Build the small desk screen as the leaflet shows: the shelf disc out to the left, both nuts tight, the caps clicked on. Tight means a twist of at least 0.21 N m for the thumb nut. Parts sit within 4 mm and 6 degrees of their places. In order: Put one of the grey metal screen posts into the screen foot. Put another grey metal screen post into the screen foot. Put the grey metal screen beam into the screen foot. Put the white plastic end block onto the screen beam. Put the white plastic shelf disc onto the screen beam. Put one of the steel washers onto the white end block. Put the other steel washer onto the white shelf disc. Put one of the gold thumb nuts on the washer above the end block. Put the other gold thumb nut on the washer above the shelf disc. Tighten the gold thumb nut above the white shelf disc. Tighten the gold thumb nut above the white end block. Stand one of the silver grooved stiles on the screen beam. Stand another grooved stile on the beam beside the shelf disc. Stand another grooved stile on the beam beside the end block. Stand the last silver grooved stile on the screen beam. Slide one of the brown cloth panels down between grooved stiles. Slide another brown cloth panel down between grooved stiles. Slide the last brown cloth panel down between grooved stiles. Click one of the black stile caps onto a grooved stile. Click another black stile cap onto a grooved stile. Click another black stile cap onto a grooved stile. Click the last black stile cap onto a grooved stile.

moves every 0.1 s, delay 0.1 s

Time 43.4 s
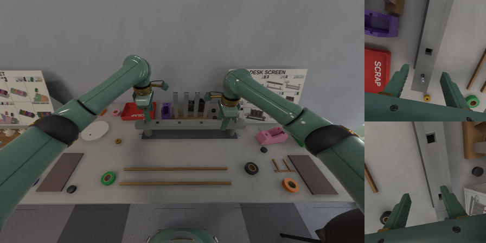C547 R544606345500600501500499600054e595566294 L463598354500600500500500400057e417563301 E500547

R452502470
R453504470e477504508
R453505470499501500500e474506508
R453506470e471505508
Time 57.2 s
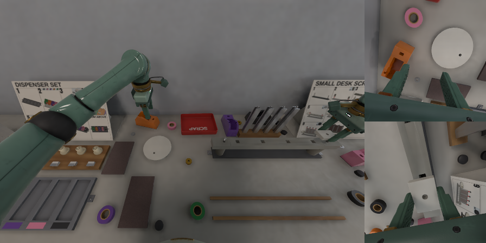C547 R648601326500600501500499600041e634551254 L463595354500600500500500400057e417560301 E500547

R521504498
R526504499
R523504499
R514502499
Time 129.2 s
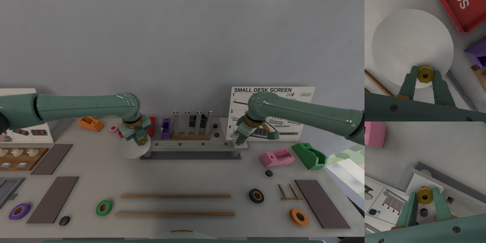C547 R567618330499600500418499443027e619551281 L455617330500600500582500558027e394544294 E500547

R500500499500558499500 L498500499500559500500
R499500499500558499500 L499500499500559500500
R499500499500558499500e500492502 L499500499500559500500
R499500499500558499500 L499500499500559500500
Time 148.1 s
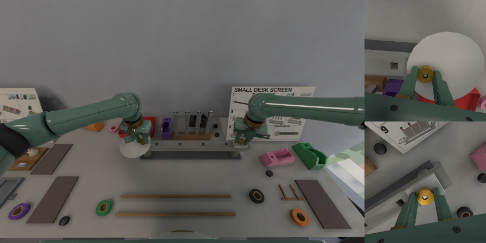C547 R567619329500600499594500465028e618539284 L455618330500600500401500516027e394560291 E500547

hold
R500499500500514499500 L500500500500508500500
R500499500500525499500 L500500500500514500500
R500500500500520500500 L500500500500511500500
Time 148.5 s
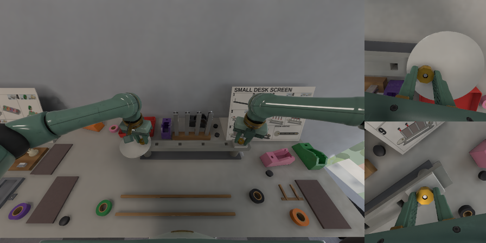C547 R567619329500600499593500463028e617539284 L455618330500600500402500518027e394560291 E500547

hold
hold
hold
hold
L500500500500507500500
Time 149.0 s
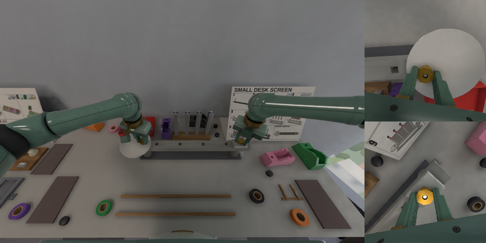C547 R567619329500600499583500444027e617538284 L455618330500600500404500529027e394561290 E500547

L500500500500512500500
L500500500500510500500
L500500500500505500500
hold
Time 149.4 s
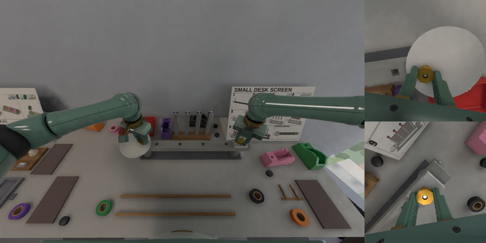C547 R567619329500600499583500444027e617538284 L455618330500600500408500538027e394561290 E500547

hold
R501500499500501500515 L500500500500501500515
L500499500
R500499500
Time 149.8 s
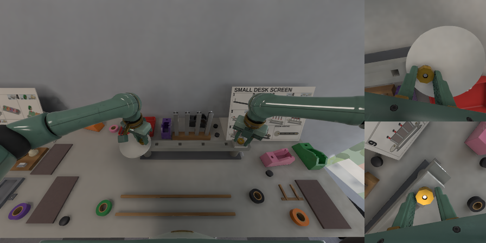C547 R567619329500600499582500443035e618538284 L455618330500600500408500539029e394561290 E500547

hold
hold
hold
R499488500500496500500 L502488500500496500500
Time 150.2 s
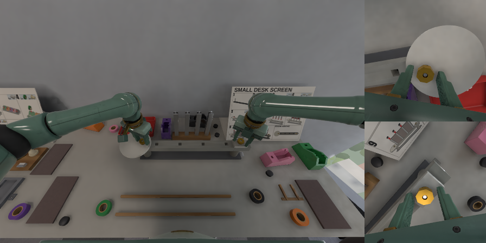C547 R567618329500600499582500443042e618538284 L455618330500600500408500540042e394561290 E500547

R498476501500490500500 L504477502500490500500
R494469504500480500500 L508471506500480500500
R489469506500471500500 L513473510500470500500
R483471511500467500500 L518476514500465500500
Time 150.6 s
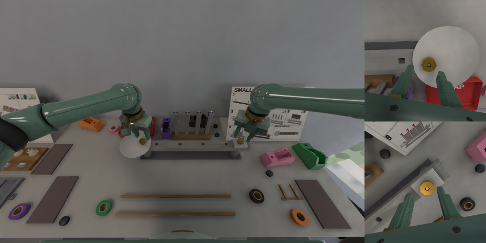C547 R565609330500600499592500461042e618535284 L457609332500600501402500521042e395556293 E500547

R479474513500466500500 L521478516500464500500
R476478515500465500500 L523480517500465500500
R474480515500465500500 L524481517500465500500
R472483516500465500500 L525483518500465500500
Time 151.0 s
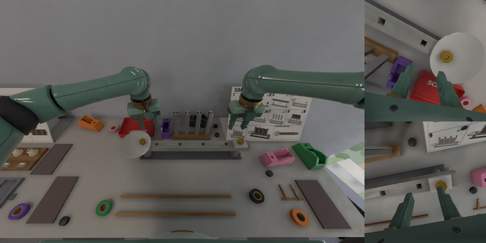C547 R557599336500600499600500510042e612532289 L466600338500600500405500470042e403548299 E500547

R471485517500466500500 L525484518500464500500
R471487518500466500500 L525486519500464500500
R471488518501466500500 L526487519501465500500
R470490517501465501500 L526488519501465500500
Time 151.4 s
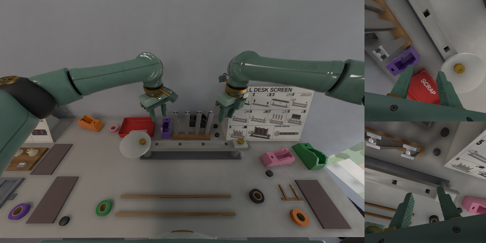C547 R546593342501600499586500551042e601531296 L476595345500600500428500431042e415540305 E500547

R470492518500465501500 L526489519501465500500
R470494518500465500500 L526493519501465500500
R469496518501466500500 L525497518501468500500
R470499518501467501500 L520499514501474500500
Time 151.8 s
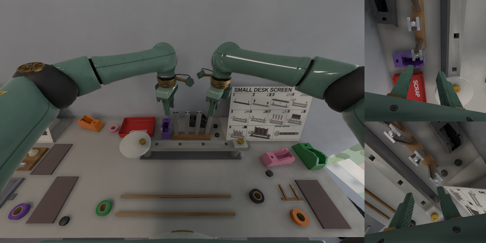C547 R532590351501600499545500589042e588534303 L488590354500600500476500403042e430534308 E500547

R473502517501469501500 L514500509501482500500
R478503513501475500500 L507501504500490500500
R485504508501482500500
R492502504501491500500 L500500500
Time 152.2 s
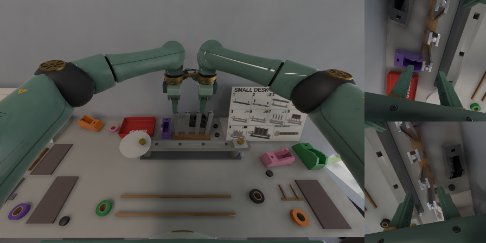C547 R523590357500600499510501600042e575538307 L493591358500600500498500400042e440534309 E500547

R498501501501497500500
R500499500
hold
R500501499 L500501499
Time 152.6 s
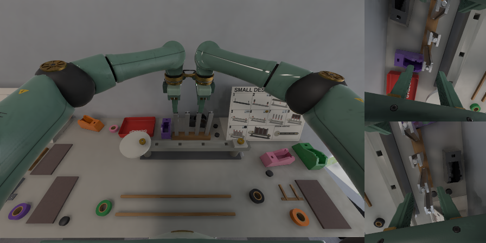C547 R521591358500600500501500600042e573539307 L493591358500600500499500400042e440534309 E500547

R500509498 L499509497
R501519497500499500500 L499519496500499500500
R501527498 L499527497
R500530499e500514499 L500529499
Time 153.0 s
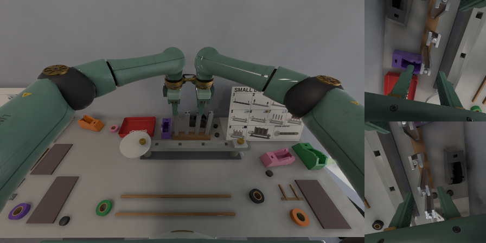C547 R521596357500600500501500600042e573541307 L493596357500600500499500400042e439536309 E500547

R500525499 L500525499
R500518499 L500519499501500500500
R500509499 L500510499
hold
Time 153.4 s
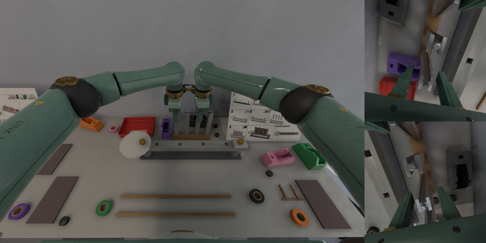C547 R521606357500600500501500600042e573546307 L493606357500600500500500400042e439542309 E500547

hold
R500499500500500500460 L500499499500500500460
R500500500500500500460 L500499499500500500460
R500500499500500500478 L500499500500500500475
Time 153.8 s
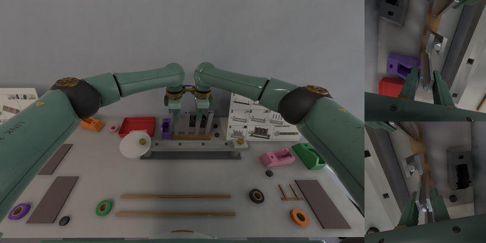C547 R521606357500600500501500600019e573547307 L493606357500600500500500400019e439543309 E500547

hold
hold
hold
R500484500 L500486499
R500469498 L500472499
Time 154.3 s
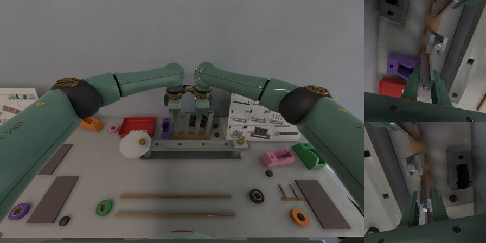C547 R521606357500600500501500600019e573547307 L493606357500600500500500400020e439543309 E500547

R502457487 L498459497e495473500
R504456474 L495455495
R507458464 L488454489
R507464461 L481459483
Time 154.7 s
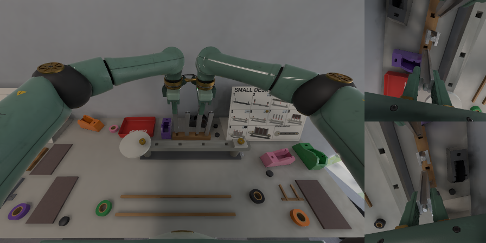C547 R522591352500600501500499600019e578538306 L492592356500600501499501400020e437533308 E500547

R507475464 L473468476
R505484470 L468477471499499500500
R503493482 L465489468
L466498468
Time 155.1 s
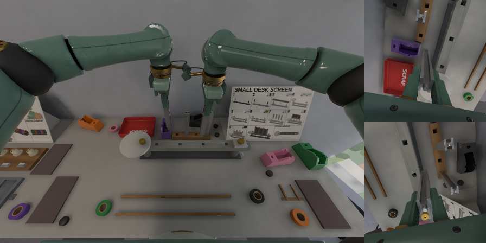C547 R524580338500600501500499600019e588529303 L482578347500600501500501400020e422524306 E500547

L472505474
L480507482
L490506490
L497502495
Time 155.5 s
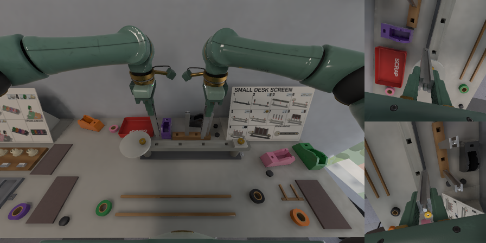C547 R525580337500600500500500600019e589529302 L471579337500600501500501400020e408523300 E500547

hold
hold
R501501492 L500501493
R502503485500499500500 L500503486
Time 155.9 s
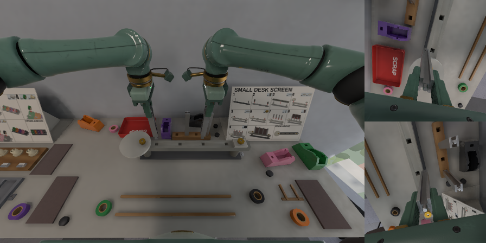C547 R525580337500600500500500600019e588529302 L470580336500600500500500400020e407523300 E500547

R503503482 L500504483
R503503484 L501503485
R502501491 L500502490
hold
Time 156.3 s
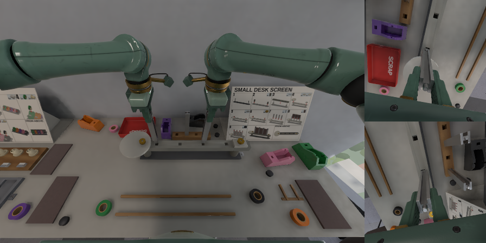C547 R526581331500600501500499600019e592529301 L470581330500600501500501400020e405524299 E500547

hold
hold
R500501499 L501500500
R499503499 L502503500
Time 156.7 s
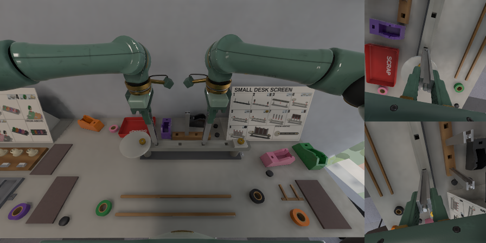C547 R526582330500600500500500600019e592529301 L470582329500600500500500400020e404524299 E500547

R499505499 L502505500
R499505499 L500505499
R500505499 L499504499
R500504499 L500504499
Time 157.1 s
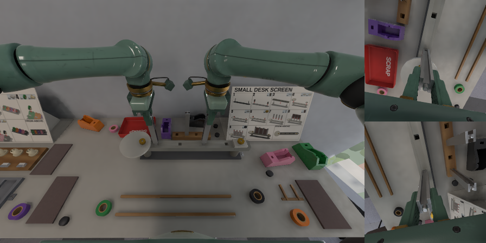C547 R525584330500600500500500600019e592530301 L470584329500600500500500400020e405525299 E500547

R500504499 L500505499
R500505499 L500505499
R500505499 L500505500
R500505500 L500505500
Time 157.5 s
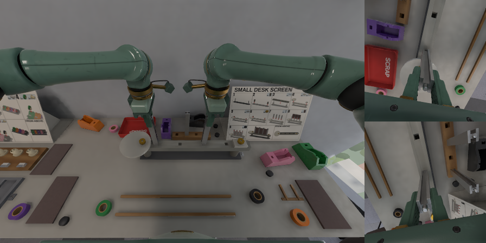C547 R525586330500600500500500600019e592531301 L470586329500600500500500400020e405526299 E500547

R500505500 L500505499
R500505499 L500505499
R500504499 L500504499
hold
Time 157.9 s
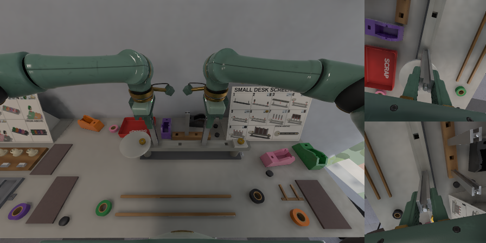C547 R525588330500600500500500600019e592533301 L470588329500600500500500400020e405528300 E500547

hold
hold
R500500500500500500515 L500500500500500500515
hold
R500499499 L500499499
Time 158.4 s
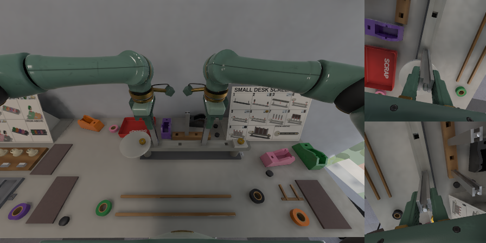C547 R525589330500600500500500600019e592533301 L470589330500600500500500400022e405528300 E500547

R500499499 L500499499
hold
hold
hold
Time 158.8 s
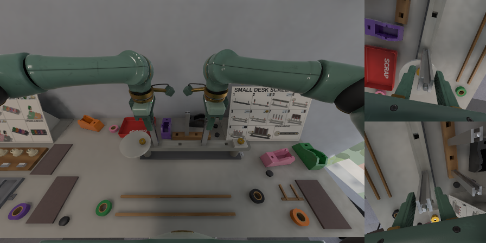C547 R525589330500600500500500600034e592533302 L470589330500600500500500400035e405528300 E500547

R500484499 L500483500
R501470502 L502468501
R505465513 L513463509
R509473525500500500507 L525471518500501500500
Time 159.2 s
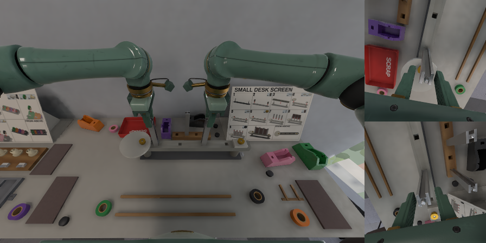C547 R526583330500600500500500600034e592529301 L470582330500600500500500400035e405524299 E500547

R514490539 L537488528
R516509546500501500500 L543504532500501500507
R516523545 L544516533
R514529540501501500500 L543520533
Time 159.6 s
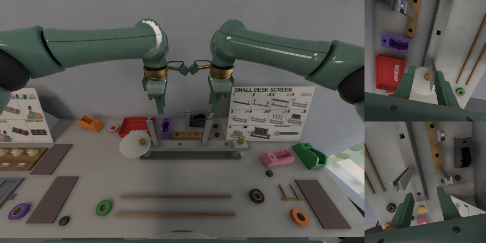C547 R530577342500600500500500600041e589529302 L481576338500600500499500400035e421521305 E500547

R510530528 L542523531
R507526517 L541524530
R503515507 L533523524
R501505502 L523519516
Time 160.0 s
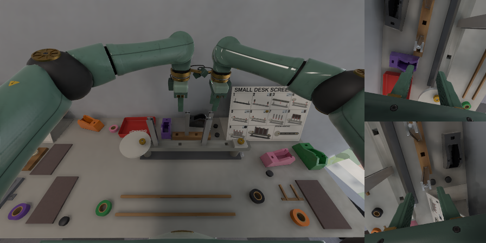C547 R535589357500600499501501600041e585537304 L501585353500600499499499400042e445530308 E500547

L511511508
hold
L500501501
hold
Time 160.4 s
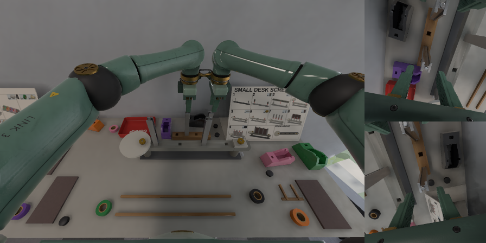C547 R535591358500600500501500600041e585538305 L507590357500600499499499400042e456535307 E500547

hold
R499510498 L498509498
R498520497 L497520497500499500500
R498528498 L498528498
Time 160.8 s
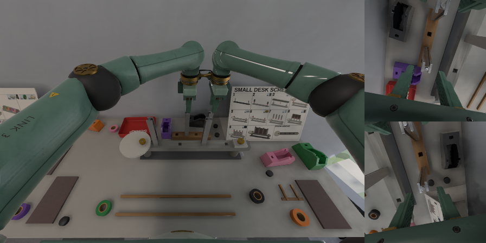C547 R535592358500600500501500600041e585539305 L507592357500600500499500400042e455535307 E500547

R499529499 L500530499
R500526499 L501525499
R500519499 L500518499
R500509499 L499509499
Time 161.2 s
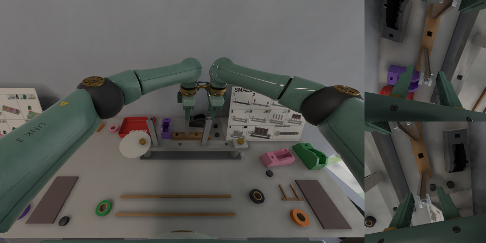C547 R535604357500600500501500600041e584546304 L507603357500600500500500400042e455542307 E500547

hold
L500500500
Le501496499
R500500500
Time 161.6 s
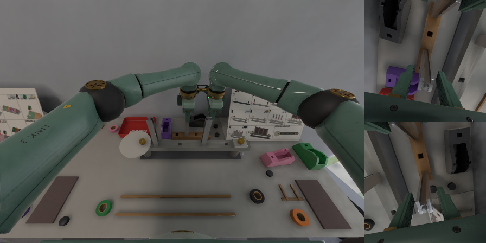C547 R535606357500600500501500600041e584547304 L507606357500600500500500400042e455544307 E500547

hold
R500500499500500500460 L500499499500500500460
R500499499500500500460 L500499499500500500460
R500499500500500500466 L500499499500500500460
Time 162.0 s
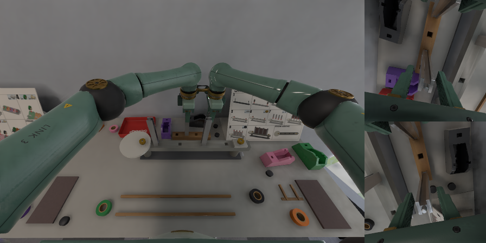C547 R535607357500600500501500600034e584548304 L507606357500600500500500400040e455543307 E500547

R500499500
hold
hold
R500486499 L499483500
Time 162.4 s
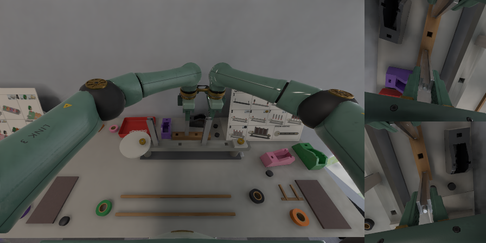C547 R535607357500600500501500600019e584547304 L507606357500600500500500400020e455543307 E500547

R501473498 L498467498
R506462492 L494456486
R513461484 L489456473
R519462476 L484459464500500500500
